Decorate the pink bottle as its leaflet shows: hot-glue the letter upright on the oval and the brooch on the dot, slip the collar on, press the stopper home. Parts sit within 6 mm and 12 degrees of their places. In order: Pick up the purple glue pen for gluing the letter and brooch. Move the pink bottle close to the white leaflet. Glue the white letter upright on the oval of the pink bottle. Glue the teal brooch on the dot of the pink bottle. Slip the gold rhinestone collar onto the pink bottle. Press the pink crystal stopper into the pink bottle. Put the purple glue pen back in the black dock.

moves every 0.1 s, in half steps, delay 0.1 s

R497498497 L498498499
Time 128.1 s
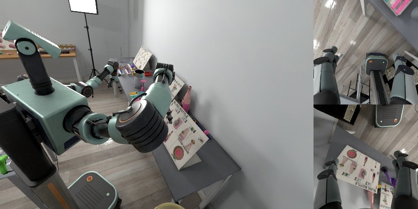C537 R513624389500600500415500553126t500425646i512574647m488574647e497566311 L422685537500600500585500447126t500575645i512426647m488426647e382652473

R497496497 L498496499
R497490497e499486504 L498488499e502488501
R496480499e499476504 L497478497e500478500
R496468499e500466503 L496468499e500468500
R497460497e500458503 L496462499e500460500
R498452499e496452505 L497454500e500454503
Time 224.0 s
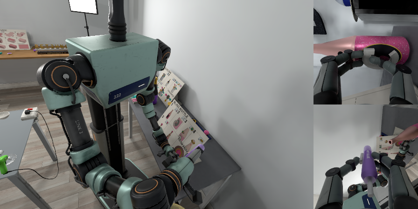C537 R540605319561534572459591492027t500478646i512521647m488522647e454631318 L552704365541498409504600499011t500516630i512488631m488488631e495640450

Lt500504500i500496500m500496500
Lt500506500i500492500m500492500
Lt500504500i500494500
Lt500502500i500496499m500496499
hold
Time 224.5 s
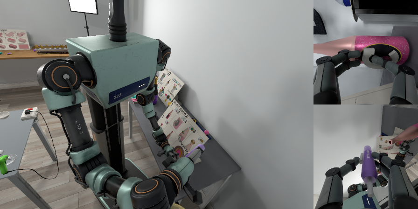C537 R540605319561534572459591492027t500478646i512521647m488522647e454631318 L552704366541498409504600499025t500522630i512480631m488480631e494640450

hold
R486480504497498494500 L492498518t500503500i500497500m500497500
R474460505491496488500 L482498538t500506500i500493500m500493500
R460438509487494483500 L474498557i500494500m500494500
R450428515484492479500 L470494559499502502500
R446422517481490477500 L466484550499514518500
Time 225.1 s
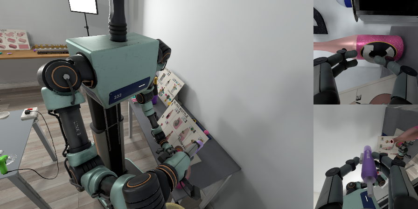C537 R536598320561534572466593486027t500478646i512521647m488522647e452630315 L549704372541498409504600499036t500527630i512474631m488474631e492639454

R448426518479490476500 L464470534497524533500
R458442517482490483500 L469460521500530544500
R468458516488492488500 L475456515504530549500
R485478510494496494500 L486452513510526547500
R494490506 L494450515515522546500
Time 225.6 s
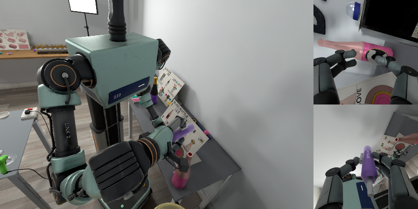C537 R524582324561534571483594469027t500478646i512521647m488522647e445625304 L541697380522507403475597502039t500528630i512473631m488473631e486634470

L499444518516518544500
L503440518517514542500
L508434518518512541500
L515428518520514542500
L520426521521518540500
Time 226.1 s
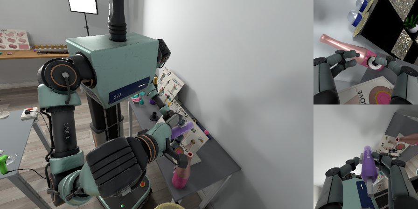C537 R523581324561534571484594468027t500478646i512521647m488522647e445625303 L540683384500526403442579521039t500528630i512473631m488473631e491626487

L523428527523522539500
L528438535527526534500
L532450540529530526500
L543456548530532520500
L557456557533532515500
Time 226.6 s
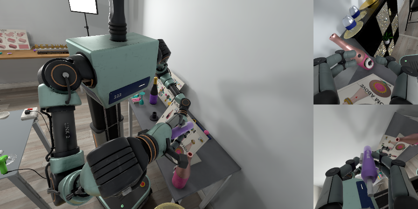C537 R524581324561535571484594468027t500478646i512521647m488522647e445625303 L547667392470543415429550550039t500528630i512473631m488473631e522612502

L569454568537532508500
L578452576538532502500
L580456586542532495500
L577464591543530490500
R496498500 L571480601546526485500
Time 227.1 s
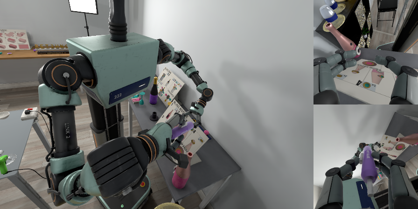C537 R524581324561535571484594468027t500478646i512521647m488522647e445625303 L564656411446564445446523581039t500528630i512473631m488473631e554586502

L562500603548520482500
L554522606549510480500
L551542604550500478500e503496499
L544562600546490476500e487524506
L536576588541478473500e477548512
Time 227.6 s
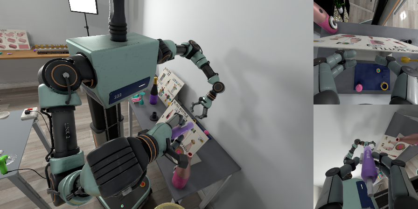C537 R524581324561535571484594468027t500478646i512521647m488522647e445625303 L581659438452587485458492591039t500528630i512473631m488473631e562571500

L530592584538466471500e470542515
L522598573530456469500e465550517
L514604568522448466500e458548520
L507610567516442465500
L498608563508442466500
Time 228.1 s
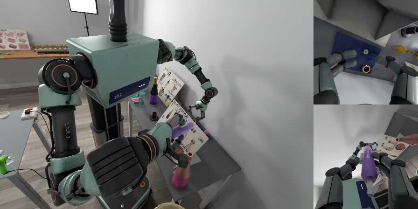C537 R524581324561535571484593468027t500478646i512521647m488522647e445625303 L589683459476597502429481567039t500528630i512473631m488473631e555583503

L491606559503442467500
L485594545499454474500
L484582528498468483500
L489562510499486490500
L492554502
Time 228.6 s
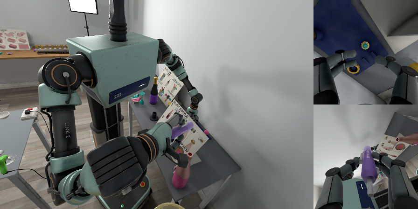C537 R524581325561535571484593468027t500478646i512521647m488522647e445625303 L589709472498600500405498530039t500528630i512473631m488473631e538599505

L497544498
L498536499
L497522501
hold
hold
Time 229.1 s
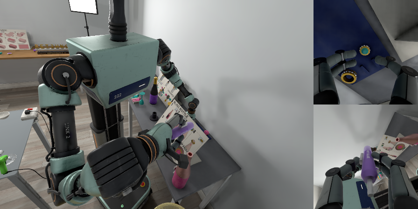C537 R524581324561535571484593468027t500478646i512521647m488522647e445625303 L588720472500600500404500528039t500528630i512473631m488473631e532611499

L498496499
hold
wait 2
R497498498 L498498499
hold
hold
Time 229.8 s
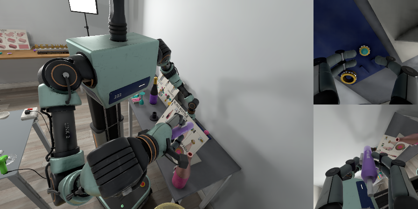C537 R524581324561535571484593468027t500478646i512521647m488522647e445625303 L588720472500600500404500528039t500528630i512473631m488473631e532611499

hold
hold
L498502499
L499506497
L501510498
L500510500
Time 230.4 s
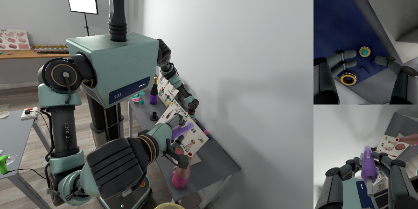C537 R524581324561535571484593468027t500478646i512521647m488522647e444624303 L588721472500600500404500528039t500528630i512473631m488473631e532612499

L498510499
L499510497
L499510497
L498510499
L498508499
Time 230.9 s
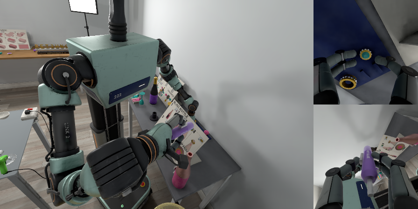C537 R524581324561535571484593468027t500478646i512521647m488522647e444624303 L588724471500600500404500528039t500528630i512473631m488473631e531616496

L498508499
L498508499
L497510501
L497510501
L499508502
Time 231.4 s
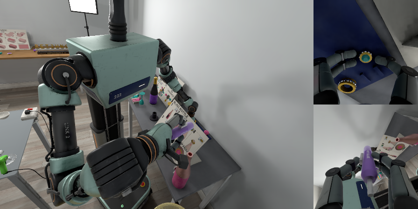C537 R524581324561535571484593468027t500478646i512521647m488522647e444624303 L588727471500600500404500528039t500528630i512473631m488473631e531618494

L500508500
L497508501
L497498501
hold
hold
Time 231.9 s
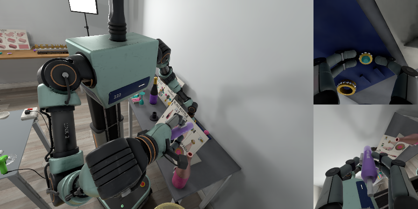C537 R524581324561535571484594468027t500478646i512521647m488522647e444624303 L589728471500600500404500528039t500528629i512473630m488473630e531619492

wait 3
Lt500495500i500502500m500502500
Lt500493500i500505500m500505500
hold
L497500501i500505500m500505500
Li500505500m500505500
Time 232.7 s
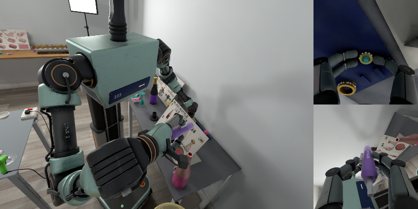C537 R524581324561535571484594468027t500478646i512521647m488522647e444624303 L589728471500600500404500528029t500523629i512476630m488476630e531619492

L498500499i500505500m500505500
Lt500498500i500505500m500505500
Lt500497500i500505500m500505500
Lt500502500i500505500m500502500
Lt500500499i500500499
L497502501t500499499i500500499m500500499
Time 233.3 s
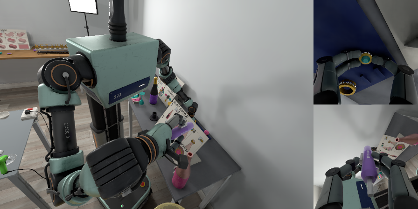C537 R524581324561535571484594468027t500478646i512521647m488522647e444624303 L589728471500600500404500528022t500522629i512483631m488483631e531619492

Lt500496499i500501499m500501499
Lt500497500i500501500m500501500
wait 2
L497488501
L500474500502498501500
L507456500501496503500
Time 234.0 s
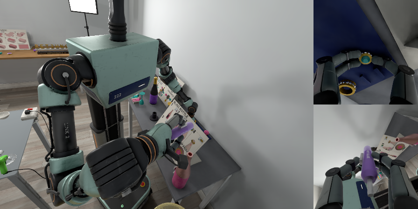C537 R524581324561535571484594468027t500478646i512521647m488522647e444624303 L588728471500600500404500528021t500521629i512482630m488482630e530619493

L522442494501496505500
L545436482506496513500
L569434466511500518500
L575432451517530510500
L574434441521560500500
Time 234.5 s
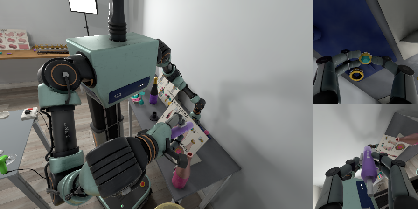C537 R524581324561535571484593468027t500478646i512521647m488522647e444624303 L597715468492600504404491526021t500521629i512482630m488482631e539615492

L577444436515564495500
L583458437501542494500
L583484449483502490500
L577506464469470486500
L550524483474468489500
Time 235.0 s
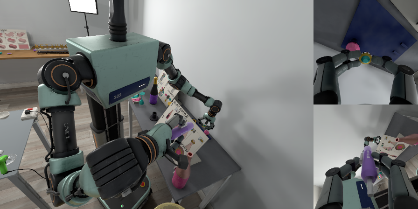C537 R524581324561535571484594468027t500478646i512521647m488522647e444624303 L619703453499599511418493557021t500521629i512482630m488482631e550620477

L519530495487484495500
L501522498
L496506500
hold
hold
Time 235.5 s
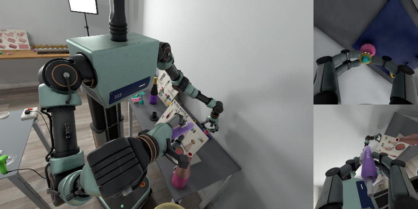C537 R524581324561535571484593468027t500478646i512521647m488522647e444624303 L626708451502600499411503545021t500521629i512482630m488482631e553621472

hold
hold
L499498502
hold
hold
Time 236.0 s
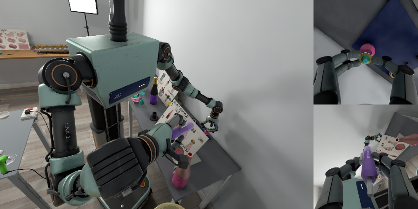C537 R524581324561535571484593468027t500478646i512521647m488522647e444624303 L626709451503600499411503545021t500521629i512482630m488482631e552621472

hold
L493502500
L489506498498500499500
L489510496
L495510497
L497510498
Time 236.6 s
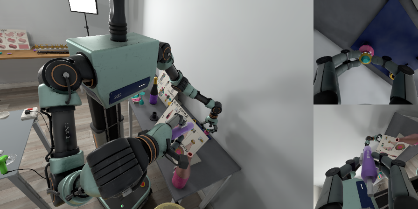C537 R524581324561535571484593468027t500478646i512521647m488522647e444624303 L624710451503600498411503545021t500521629i512482630m488482631e552621472

L497508501
L497506501
L497504501
hold
L497500501
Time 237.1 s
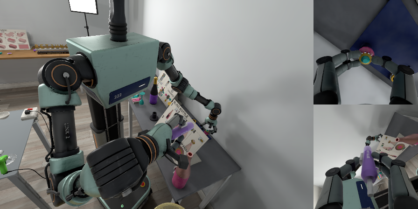C537 R524581324561535571484594468027t500478646i512521647m488522647e444624303 L624712450503600498411503545021t500521629i512482630m488482631e552622471

hold
hold
L497500501
L497500501501500498500
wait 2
R498522508506502506500 L497482501
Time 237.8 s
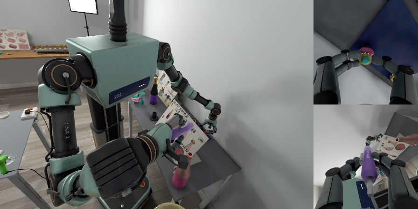C537 R524581324561535571484594468027t500478646i512521647m488522647e444624303 L624713450504600499411504545021t500521629i512482630m488482630e551622471

R499548513512506512500 L497460498499500502500
R500574521517508519500 L493438489498504503500
R498586524519510523500 L483422474495510509500
R496578523518510520500 L468416451493518517500
R494560518514508515500 L455412434489526523500
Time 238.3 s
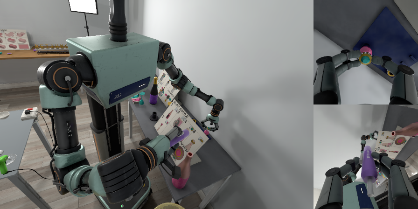C537 R524597328561534572469593482027t500478646i512521647m488522647e440632313 L622700447499600496413501549021t500521629i512482630m488482630e551619477

R495532509507504508500 L448412423485528526500
R497510501502502504500 L446414422480528526500
L446414422477528524500
L448412423475526520500
L447412420471522518500
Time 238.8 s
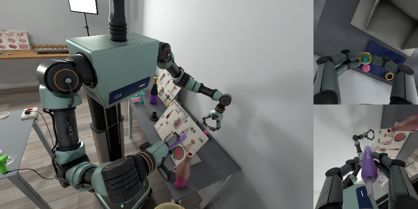C537 R524603330561534571463592487027t500478646i512521647m488522647e437635320 L609678427477596484428495569021t500521629i512482630m488482630e554616478

L446416422468518519500
L444420421465516517500
L440420416460516514500
L437428417456516512500
L432434414452516511500
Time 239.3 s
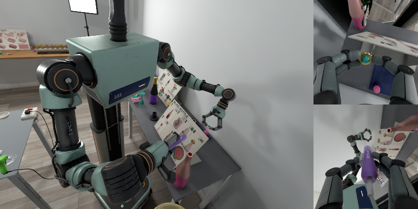C537 R524603330561534571464592487027t500478646i512521647m488522647e437635320 L595658405462584462440509580021t500521629i512482630m488482630e556614479

L429442412448516509500
L429448412448512506500
L426450413444510504500
L423452414443506506500
L420456411443500506500
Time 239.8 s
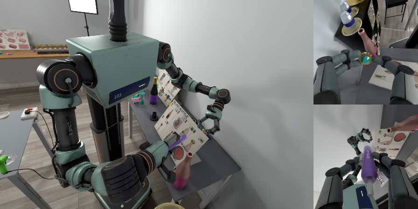C537 R524603330561534571464592487027t500478646i512521647m488522647e437635320 L577643382452558434449542575021t500521629i512482630m488482630e552618478

L420456411445494507500
L419450416445490507500
L421444421448488509500
L431442439456488509500
L441438454463490508500
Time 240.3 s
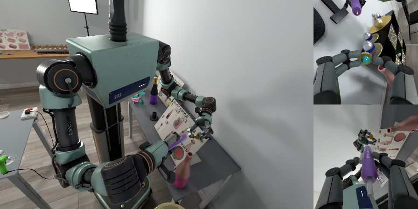C537 R524603330561534571464592487027t500478646i512521647m488522647e437635320 L557630359454518413441568544021t500521629i512482630m488482630e535631471

L459446476472496504500
L471458490482500503500
L485478498490500501500
L495492501
L498498503
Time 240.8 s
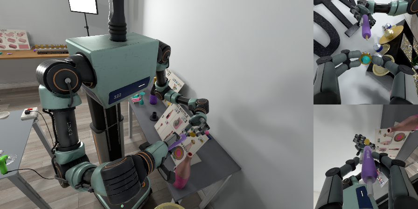C537 R524603330561534571464592487027t500478646i512521647m488522647e437635320 L550619354457500410438573529021t500521629i512482630m488482630e524636466

hold
hold
Lm500503499
R498498503
hold
hold
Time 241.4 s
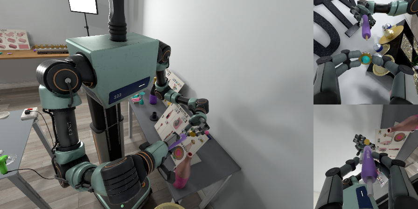C537 R524603330561534571464592487027t500478646i512521647m488522647e437635320 L550619354457500410438573530021t500521629i512483630m488483630e524636466

hold
R508504509
R521510519
R529512526
R530512529
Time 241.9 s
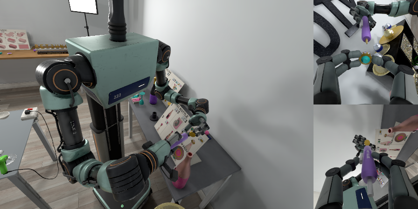C537 R527605332561534572464592487027t500478646i512521647m488522647e441637324 L550619354457500410438573530021t500521629i512483630m488483630e524636466

R522508526
R513502521
R503498511
hold
hold
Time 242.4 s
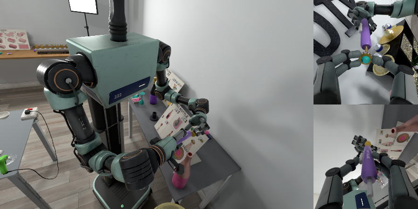C537 R531606337561534571464592487027t500478646i512521647m488522647e450638335 L550619355457500410438573530021t500521629i512483630m488483630e524636466

hold
Rt500507499i500493498m500492498
Rt500512496i500489496m500488496
Rt500518493i500485494m500484494
Rt500518493i500485495m500484494
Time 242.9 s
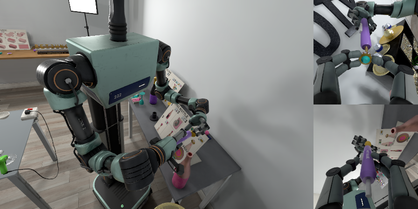C537 R531606337561534571464592487023t500479646i512519646m488520647e450638335 L550619355457500410438573530021t500521629i512483630m488483630e524636466

hold
hold
Rt500512496i500490497m500489497
Rt500509497i500492497m500491497
Rt500507498i500494498m500493498
